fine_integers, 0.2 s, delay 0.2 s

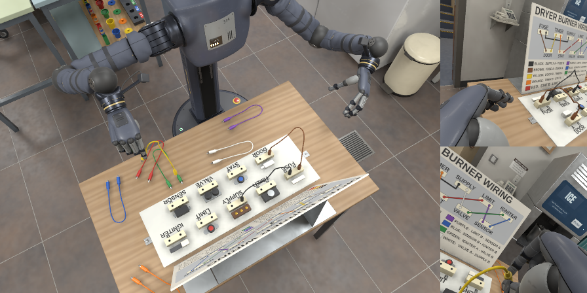R 453 -448 296, 39 -2 -92, 92 -11 38, 1, tips 15 36 124, 16 57 126, 7 45 63, -10 43 56, -22 41 51. L 539 235 140, -15 -79 -59, -96 25 -9, 96, tips 15 12 123, 21 -106 124, 4 -106 125, -13 -107 122, -28 -104 102. Camera 941 -442 1131, -42 20 -89, 51 86 -4
45277,-44843,29623,21125,18930,4062,54,1540,3586,12428,1581,5733,12566,660,4546,6276,-1025,4305,5615,-2175,4134,5087,53913,23538,13978,13808,-18743,8011,9600,1504,1197,12309,2109,-10565,12424,402,-10619,12530,-1254,-10691,12154,-2814,-10437,10222

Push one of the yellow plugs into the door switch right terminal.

46728,-40635,28902,24060,18306,5096,0,1614,4914,12003,1779,4359,12069,656,4549,6270,-1039,4333,5601,-2116,4089,5150,53920,23546,13975,13806,-18741,8012,9600,1502,1196,12309,2111,-10564,12424,402,-10618,12530,-1256,-10691,12154,-2815,-10436,10223
